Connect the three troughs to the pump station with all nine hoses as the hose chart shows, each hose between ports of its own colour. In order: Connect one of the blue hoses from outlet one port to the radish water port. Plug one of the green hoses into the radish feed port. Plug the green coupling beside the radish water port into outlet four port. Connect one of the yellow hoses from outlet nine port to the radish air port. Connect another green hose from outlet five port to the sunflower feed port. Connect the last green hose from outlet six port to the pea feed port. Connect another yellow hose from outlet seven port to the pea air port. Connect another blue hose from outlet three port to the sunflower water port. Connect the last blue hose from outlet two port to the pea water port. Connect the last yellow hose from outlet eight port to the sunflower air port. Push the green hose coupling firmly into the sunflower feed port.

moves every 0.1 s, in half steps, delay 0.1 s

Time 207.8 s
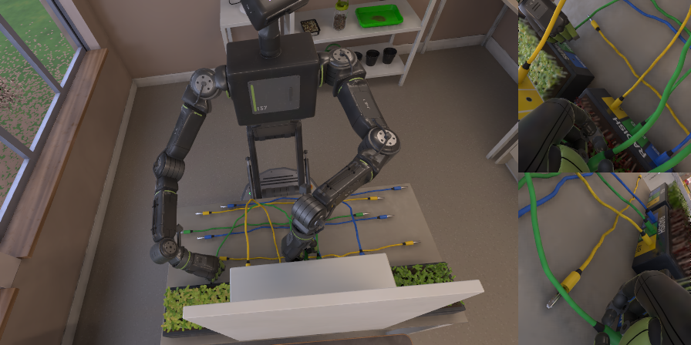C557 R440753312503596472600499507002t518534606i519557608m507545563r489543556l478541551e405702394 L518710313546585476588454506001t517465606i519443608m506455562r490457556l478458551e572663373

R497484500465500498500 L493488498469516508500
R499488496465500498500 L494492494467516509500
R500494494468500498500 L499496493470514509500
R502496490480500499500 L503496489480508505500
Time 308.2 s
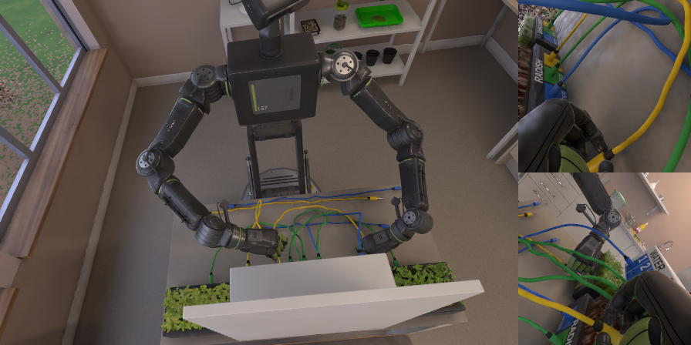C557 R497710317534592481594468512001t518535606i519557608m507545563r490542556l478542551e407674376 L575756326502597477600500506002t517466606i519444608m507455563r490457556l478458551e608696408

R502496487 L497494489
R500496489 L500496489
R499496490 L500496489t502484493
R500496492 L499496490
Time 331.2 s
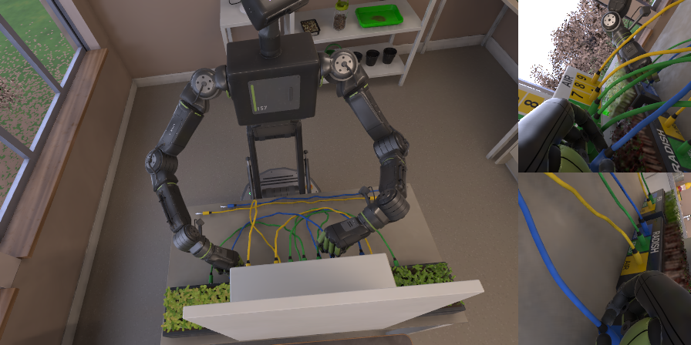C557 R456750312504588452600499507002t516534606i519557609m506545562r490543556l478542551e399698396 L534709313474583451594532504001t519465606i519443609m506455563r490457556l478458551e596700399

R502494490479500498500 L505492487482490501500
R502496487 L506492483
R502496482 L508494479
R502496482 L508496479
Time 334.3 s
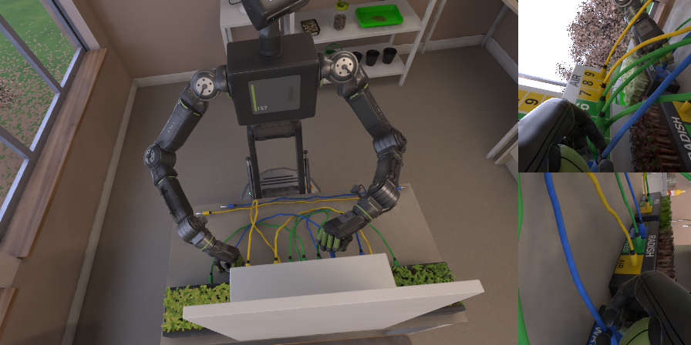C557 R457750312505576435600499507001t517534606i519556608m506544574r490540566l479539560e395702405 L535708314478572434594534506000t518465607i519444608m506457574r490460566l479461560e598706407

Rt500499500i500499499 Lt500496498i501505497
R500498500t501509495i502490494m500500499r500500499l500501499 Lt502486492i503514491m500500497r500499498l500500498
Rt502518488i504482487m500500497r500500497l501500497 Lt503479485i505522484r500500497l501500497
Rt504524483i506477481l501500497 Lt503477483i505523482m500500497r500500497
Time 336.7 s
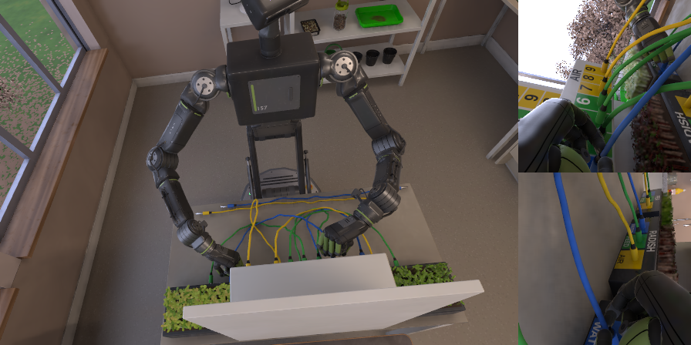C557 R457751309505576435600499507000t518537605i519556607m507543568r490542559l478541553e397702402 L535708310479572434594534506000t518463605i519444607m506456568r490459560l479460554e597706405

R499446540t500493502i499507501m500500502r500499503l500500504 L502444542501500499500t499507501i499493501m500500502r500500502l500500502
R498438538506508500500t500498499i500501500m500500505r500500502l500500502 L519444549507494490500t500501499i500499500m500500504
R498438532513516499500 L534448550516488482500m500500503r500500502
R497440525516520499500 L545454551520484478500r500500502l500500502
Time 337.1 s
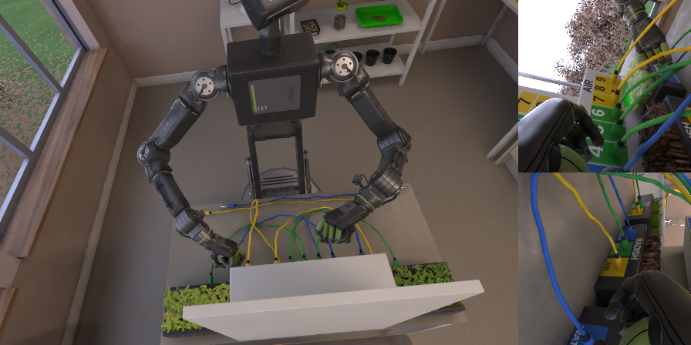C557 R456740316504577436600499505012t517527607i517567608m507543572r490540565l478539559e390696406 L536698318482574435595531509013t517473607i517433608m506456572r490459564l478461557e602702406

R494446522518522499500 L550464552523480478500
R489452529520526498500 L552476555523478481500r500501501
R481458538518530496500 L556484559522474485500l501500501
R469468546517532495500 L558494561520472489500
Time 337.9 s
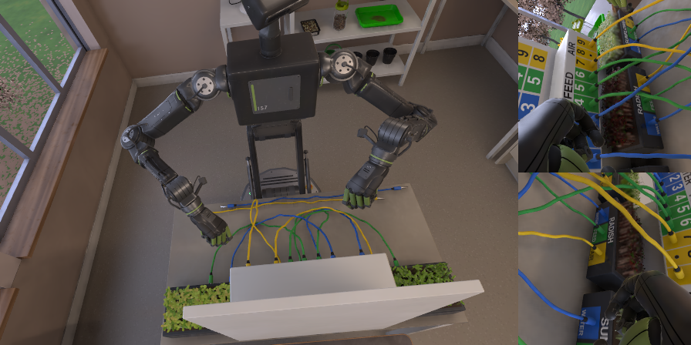C557 R446724333487591460593497464012t517527606i517566608m507543574r490540566l478539560e378684414 L560692344516591461588505548012t517472606i517434608m506456574r490460566l479461560e619688416

R449496557513534493500 L554526557513464507500
R449498557512534492500 L551530556513464507500
R450500555512536492500 L548532554510464507500e530472581
R453502553510536493500 L544534549510466507500e526468580
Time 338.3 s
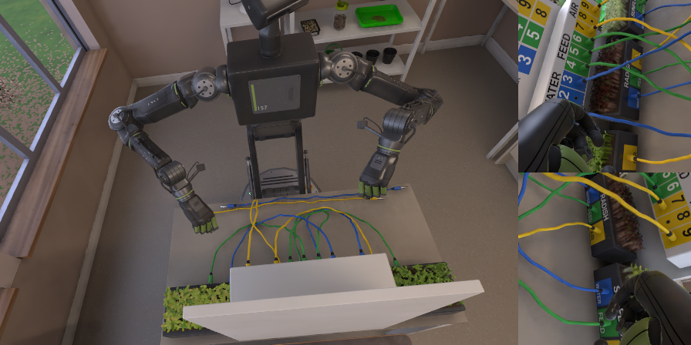C557 R435724345483595472580496440012t517527606i517566608m507543574r490540566l478539560e371672426 L572698356520595475572503570012t517472606i517434608m506456574r490460566l479461560e628684433

R458502548507534493500 L538536546508468506500e521462574
R462506547507534493500 L534540545507466507500e505496567
R466510546507536493500 L531546545507466507500e486542560
R472514543506536494500 L527554543507464504500e477558555
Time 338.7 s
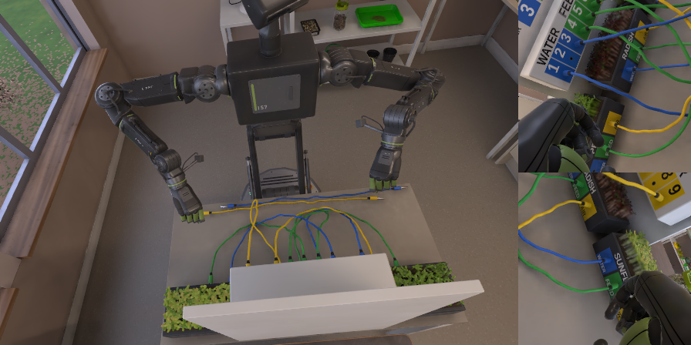C557 R425725356483597483562497421012t517527606i517566608m507543574r490540566l478539560e367653434 L580706367519597486551503586012t517472606i517434608m506456574r490460566l479461560e631679450

R475516540504538496500 L523558542506462503500e472556554
R484524535503538497500 L513566534504464502500
R491526531501538499500 L506572527501464501500
R498534530500538497500 L502578526500464500500
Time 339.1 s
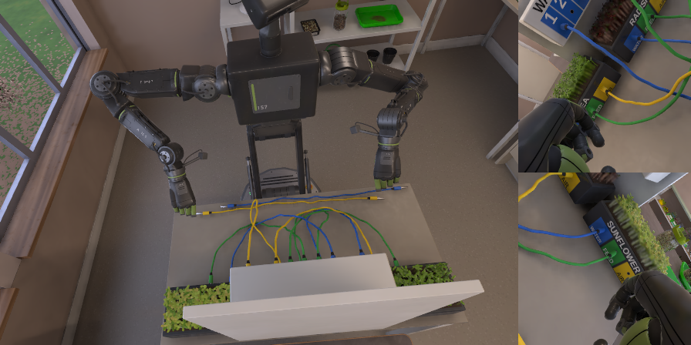C557 R420729365482598491537498407012t517527606i517566608m507543574r490540566l478539560e368646436 L585719376518598494526501597012t517472606i517434608m506456574r490460566l479461560e625691461

R499538528499536499500 L498582530501466499500
R499540528500530500500 L494576531501472499500
R499542525500522500500 L494566531499480499500
R501540524500514500500 L497554525499488499500
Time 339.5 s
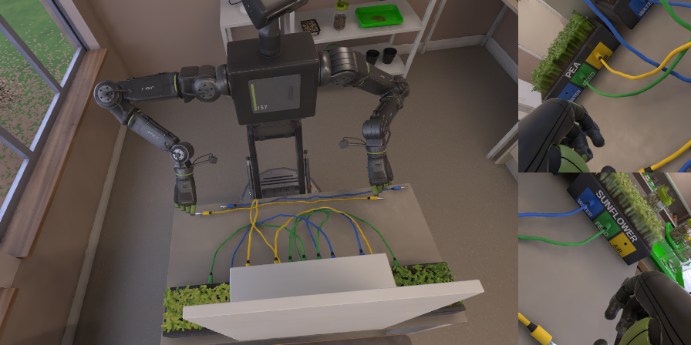C557 R419737371482598495512498401012t517527606i517566608m507543574r490540566l478539560e367654434 L585736382518598499501500600012t517472606i517434608m506456574r490460566l479461560e616703470

R499532520500508500500 L498542521500494500500
R500518511 L500524511
hold
hold
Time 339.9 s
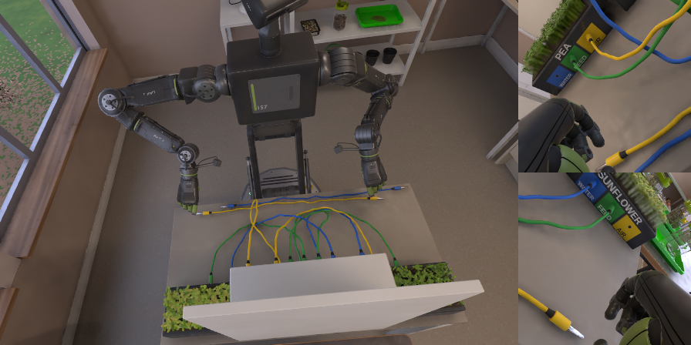C557 R419744376482598497505497400012t517527606i517566608m507543574r490540566l478539560e368659434 L584745387519598500495501600012t517472606i517434608m506456574r490460566l479461560e610706478

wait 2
R500500500
R500500497 L501500499
R500500497
R500498497 L500500497
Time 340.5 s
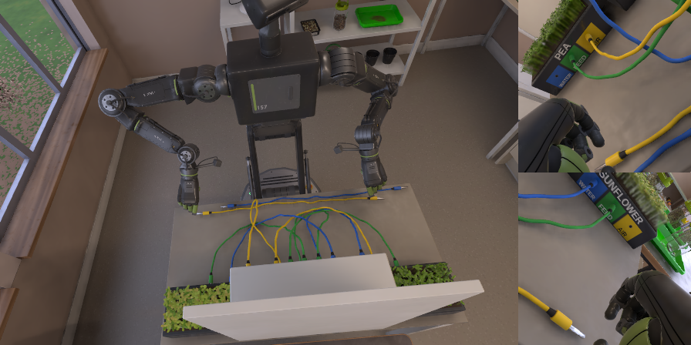C557 R419744376482598497505498400012t517527606i517566608m507543574r490540566l478539560e368660434 L584746387519598500495501600012t517472606i517434608m506456574r490460566l479461560e610706478

hold
hold
hold
B499506500
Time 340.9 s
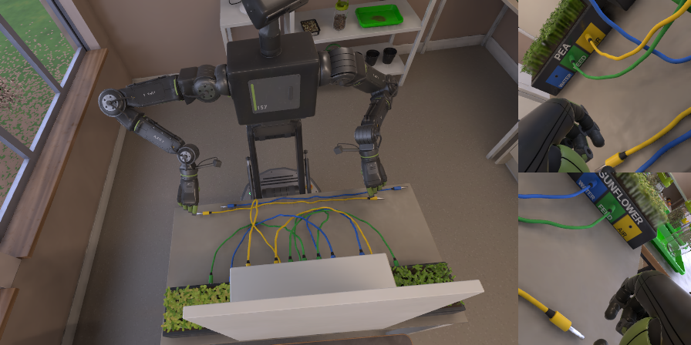C557 R419744375482598497505498400012t517527606i517566608m507543574r490540566l478539560e368660434 L584746386519598500495501600012t517472606i517434608m506456574r490460566l479461560e610706477

B497519500
B495534500
B493545500
B493550500
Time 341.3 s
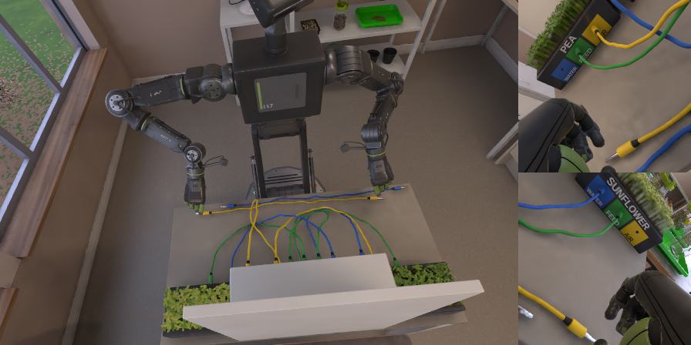C557 R428745377482598497505498400012t517527606i517566608m507543574r490540566l478539560e375660435 L593745388519598500495501600012t517472606i517434608m506456574r490460566l479461560e618706479

L506500503 B493549500
B494541500
B496528500
B498512500
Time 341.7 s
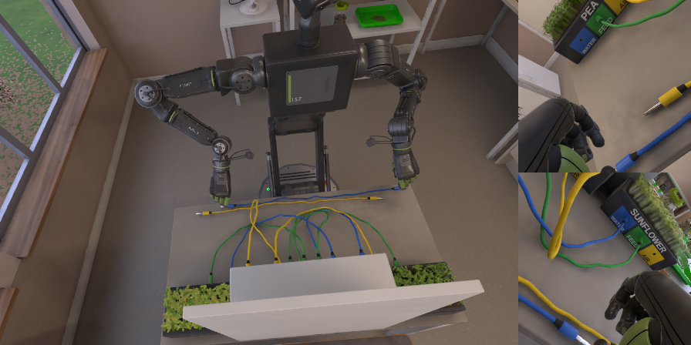C557 R450744382481598497505497400012t517527606i517566608m507543574r490540566l478539560e395660440 L615746393518598500495501600012t517472606i517434608m506456574r490460566l479461560e638706484

hold
hold
hold
hold
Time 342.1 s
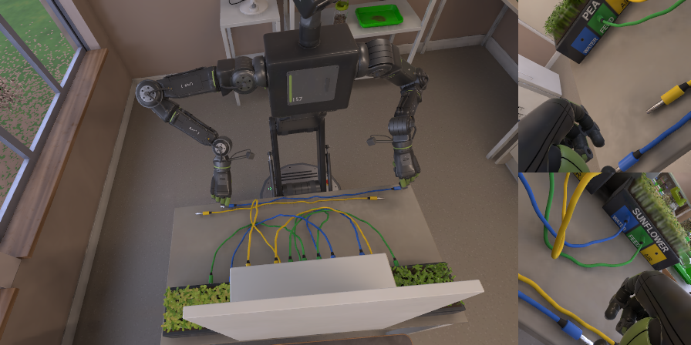C557 R449745382482598497505498400012t517527606i517566608m507543574r490540566l478539560e398659441 L614745393519598500495501600012t517472606i517434608m506456574r490460566l479461560e641706484

hold
hold
hold
hold
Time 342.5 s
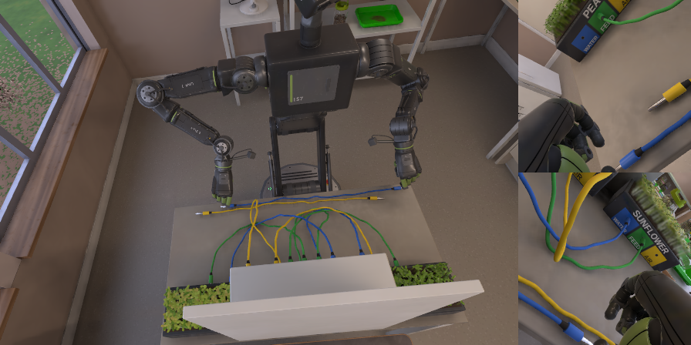C557 R450744382482598497505498400012t517527606i517566608m507543574r490540566l478539560e398660441 L615746393518598500495501600012t517472606i517434608m506456574r490460566l479461560e641706484

R481496509506500497500t499495500i499505500
R464492520511500495500t498486505i498516506
R451490527513500493500t498483513i497524517
R445490530514498492500t499476516i499532514
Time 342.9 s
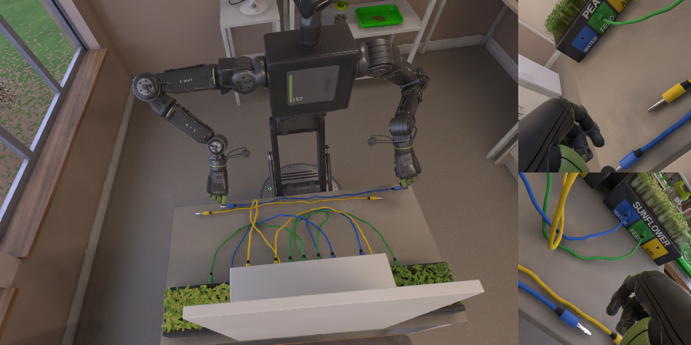C557 R445743385484599502505503400027t516518610i516577613m507543575r490540566l478539560e398653442 L615746393519598500495501600012t517472606i517434608m506456574r490460566l479461560e641706484

R443492530516498493500t500473510
R441496528516500493500t501481504i501511500
R441508523t500492500
R446522518504500499500t499497499
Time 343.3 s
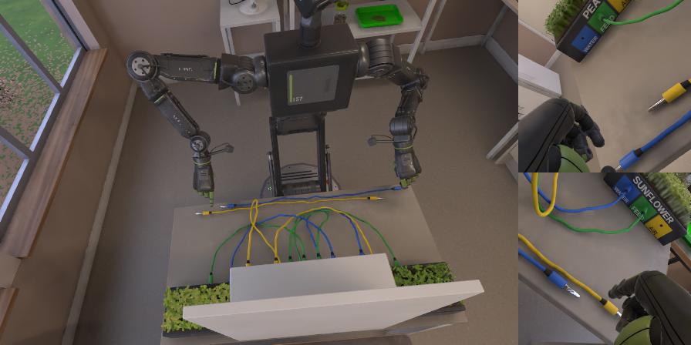C557 R432743392489599512506513401070t516489623i515606624m507543575r490540566l478539560e400635444 L615746393519598500495501600012t517472606i517434608m506456574r490460566l479461560e641706484

R466536510
R484542504
R497538500
R501526499500500500500
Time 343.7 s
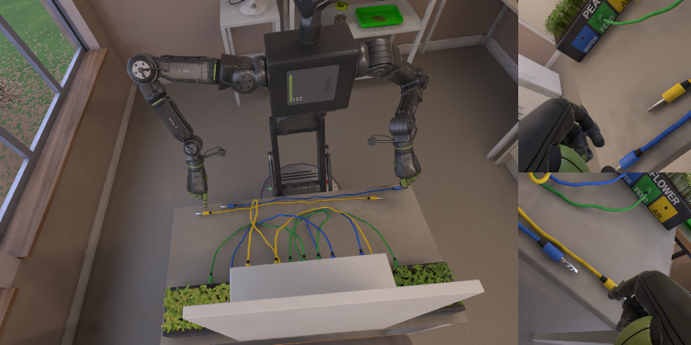C557 R426751394490599513506514401071t515488623i515604624m507543575r490540566l478539560e400637445 L615746393519598500495501600012t517472606i517434608m506456574r490460566l479461560e641706484

R503512494
R503502489
R503498477
R504498466
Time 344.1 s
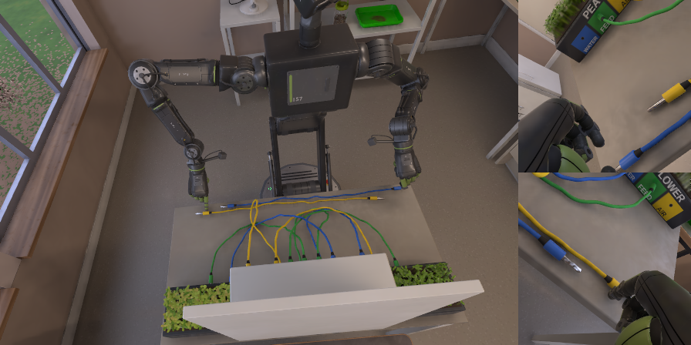C557 R426753392490599513507514401071t515487623i515604624m507543575r490540566l478539560e399641444 L615746393519598500495501600012t517472606i517434608m506456574r490460566l479461560e641706484

R507498458
R505498453
R507496452
R507496455
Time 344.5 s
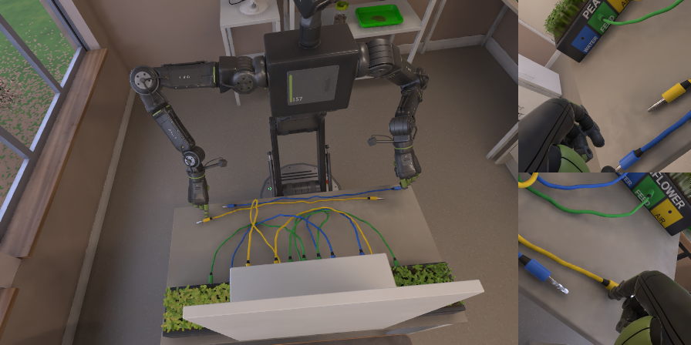C557 R427753383490599513507514401071t515487623i515604624m507543575r490540566l478539560e398646442 L615746393519598500495501600012t517472606i517434608m506456574r490460566l479461560e641706484

R505498465
R503496477
R503482494
R500470508
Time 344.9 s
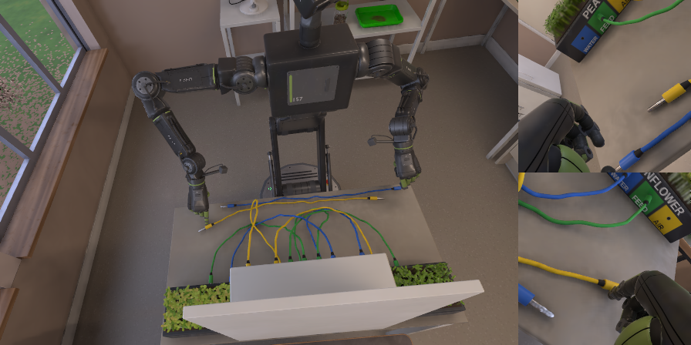C557 R428753376490599513507514401071t515487623i515604624m507543575r490540566l478539560e398652441 L615746393519598500495501600012t517472606i517434608m506456574r490460566l479461560e641706484

R500476511
hold
hold
hold
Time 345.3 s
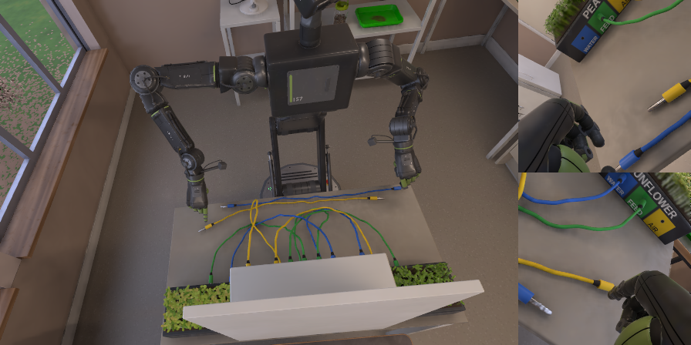C557 R428749378490599513507514401071t515487623i515604624m507543575r490540566l478539560e398647442 L615746393519598500495501600012t517472606i517434608m506456574r490460566l479461560e641706484

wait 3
R504496502t500503501i500499500
R517488500t500516501i500488501
R530478502497500503500t500517499i500488501
R544478505494500503500t500513496i500490498
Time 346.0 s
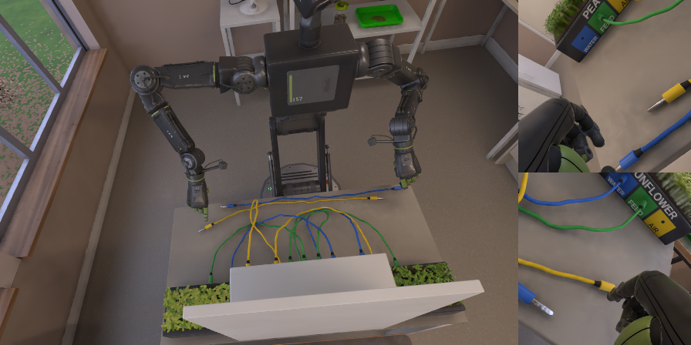C557 R429748378490599513507514401063t515493624i515599626m507543575r490540566l478539560e398646442 L615746393519598500495501600012t517472606i517434608m506456574r490460566l479461560e641706484

R551482507490500504500t500510491i500491489
R555488508489500505500t501511485i501488482
R555492508489500505500t501511487i501490485
R555496508489500505500t501512492i501490493
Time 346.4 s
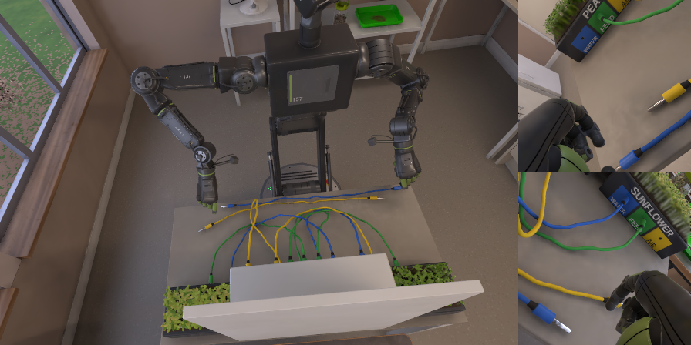C557 R439744379487599507506508400035t516512615i516581615m507543575r490540566l478539560e398649442 L615746393519598500495501600012t517472606i517434608m506456574r490460566l479461560e641706484

R549500508489500505500t501510497i501490499
R538502508491500505500t501504499i501495500
R527502505494500503500i501495500
R516500502t500499500
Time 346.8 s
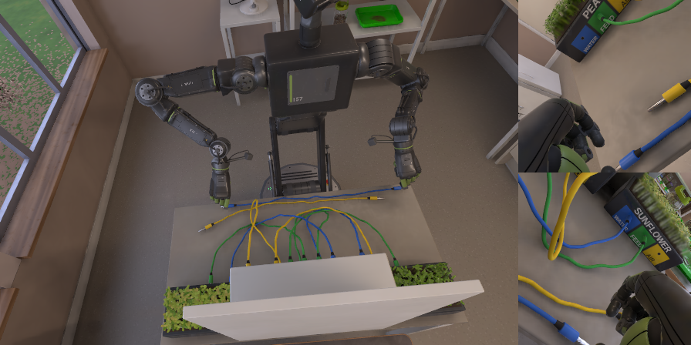C557 R449744381483598499506500400017t517524606i517569608m507543575r490540566l478539560e398659441 L615746393519598500495501600012t517472606i517434608m506456574r490460566l479461560e641706484

Rt500501500i500497500
Rt500504500
Rt500501500
R500502500499500501500t500503499i501496498m500500499r500500499l501500499 L500502500
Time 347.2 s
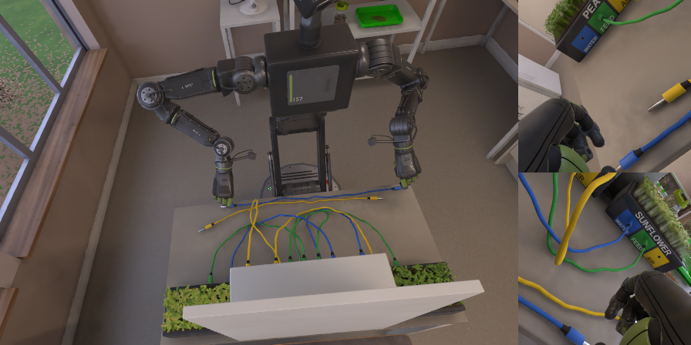C557 R451744381482598498506499400015t517525606i517566608m507543575r490540566l478539560e398661440 L615746393519598500495501600012t517472606i517434608m506456574r490460566l479461560e641706484

R504518502496498501500t500501499i500498499r500500499l501500500 L500518497497500500500
R507536502494498500500t500504499i500496499m500500498r500500498l500501498 L497536494493500498500
R507546499493500498500t500501501i499502501m500500501r500500501l500500501 L497544494492498500500
R506550500493500498500r500500501l500500501 L497546494493498501500
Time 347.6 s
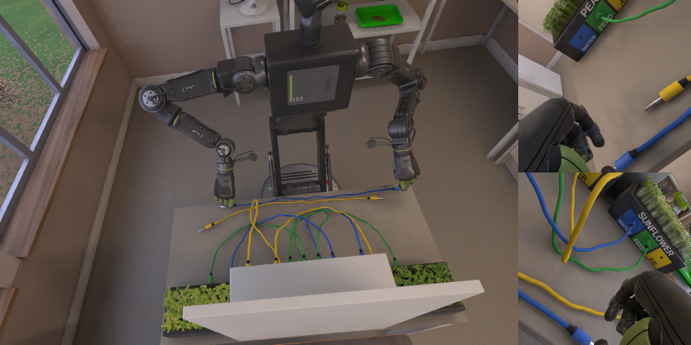C557 R452748381482598495507496400010t517528605i518563607m507543573r490540565l479539559e399665440 L615750392519598498495503600012t517472606i517434608m506456574r490460566l479461560e639707486

R503544500494500500500 L500542494
R503536500 L501534499
R503526500 L501524499499500499500
R500516500 L500518500
